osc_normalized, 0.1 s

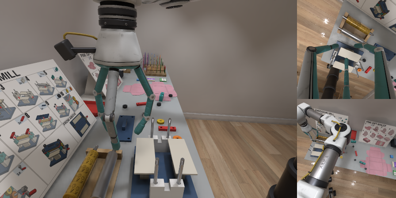R 583 -145 170, 0 0 -100, -42 -91 0, 60, tips 0 -37 199, 31 18 200, -32 18 200. Base. Camera 633 127 364, -34 -86 -38, -93 35 5

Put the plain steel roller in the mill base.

[0.020, -0.021, 0.000, 0.003, 0.001, 0.238, 0.31, 0.000, 0.000, 0.000, 0.000, 0.000, 0.000, 0.000, 0.000, 0.000, 0.000, 0.000, 0.000]
